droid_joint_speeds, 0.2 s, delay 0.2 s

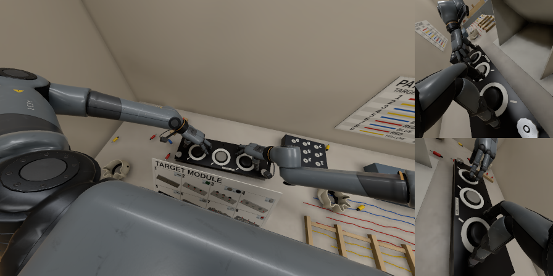R joints 63 65 -110 117 13 -16 59, 437 -83 64, 0 2 -100, 51 86 2, 96, tips 17 -13 122, 29 102 125, 6 107 125, -13 40 67. L joints 58 79 -91 122 103 -28 -50, 415 168 86, 0 -1 -100, -6 100 -1, 96, tips 17 13 122, 29 -102 125, 6 -107 125, -13 -40 66. Torso joints 751. Base. Head 17 57. Camera 117 21 692, 52 16 -84, 29 -96 0

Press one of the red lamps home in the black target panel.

[0.16, 0.09, -0.07, 0.13, 0.11, -0.02, -0.03, 0.00, 0.000, 0.000, 0.000, 0.000, 0.000, 0.000, 0.000, 0.000, 0.000, 0.000, 0.000, 0.000, 0.00, 0.00, 0.00, 0.00, 0.00, 0.00, 0.00, 0.00, 0.000, 0.000, 0.000, 0.000, 0.000, 0.000, 0.000, 0.000, 0.000, 0.000, 0.000, 0.000, 0.000, 0.000, 0.000, 0.00, 0.00, 0.00]
